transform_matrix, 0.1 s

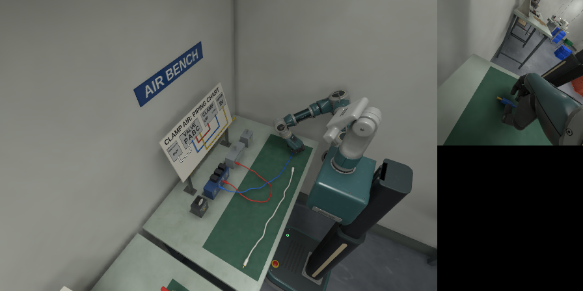R 280 -368 20, -1 -16 -99, -100 7 0, 13, tips 17 27 106, 17 67 108, 7 43 74, -10 40 66, -21 39 59. Base. Camera 124 609 1081, 41 -54 -74, -84 -54 -7
matrix: -0.065 -0.998 -0.013 0.280 -0.985 0.066 -0.158 -0.368 0.158 0.002 -0.987 0.020; gripper: 0.013; thumb: 0.017 0.027 0.106; index: 0.017 0.067 0.108; middle: 0.007 0.043 0.074; ring: -0.010 0.040 0.066; little: -0.021 0.039 0.059
base: 0.000 0.000 0.000

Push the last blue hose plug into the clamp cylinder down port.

matrix: -0.069 -0.997 -0.014 0.279 -0.985 0.071 -0.157 -0.367 0.158 0.003 -0.987 0.009; thumb: 0.017 0.027 0.107
